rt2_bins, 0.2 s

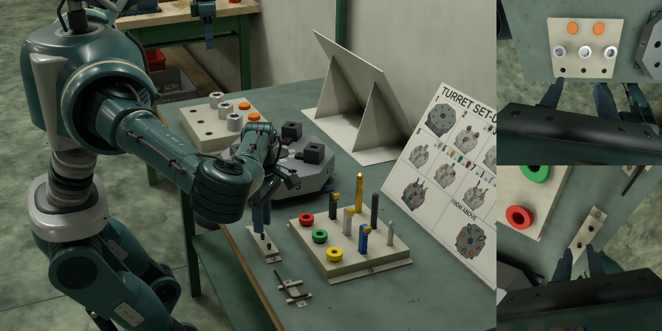R 325 -259 55, 0 0 -100, -72 -70 0, 26. L 405 360 282, 0 0 -100, -22 -98 0, 54. Base. Camera -49 -1308 798, 28 84 -47, 94 -34 -4

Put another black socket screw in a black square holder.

0 128 127 115 128 129 129 195 128 128 128 128 128 128 131 128 128 128
